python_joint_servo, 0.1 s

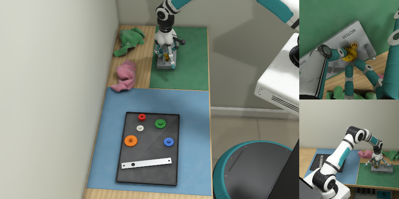R joints -4 60 79 1 41 -32, 681 43 62, 0 1 -100, 81 58 0, 26, tips 0 -21 147, 112 -36 130, 12 17 146, -13 17 146, -112 -36 130. Torso joints 808. Camera -72 1106 1307, 40 -49 -78, -80 -60 -3
arm.servo_j([-0.065, 1.050, 1.375, 0.010, 0.714, -0.564])
arm.gripper.move(0.026)
arm.move_thumb(0.000, -0.021, 0.147)
arm.move_index(0.112, -0.036, 0.130)
arm.move_middle(0.012, 0.017, 0.146)
arm.move_ring(-0.013, 0.017, 0.146)
arm.move_little(-0.112, -0.036, 0.130)
torso.move(0.808)

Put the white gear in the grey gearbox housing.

arm.servo_j([-0.066, 1.008, 1.398, 0.009, 0.736, -0.562])
arm.move_thumb(0.000, -0.021, 0.146)
arm.move_index(0.113, -0.037, 0.129)
arm.move_little(-0.114, -0.037, 0.128)
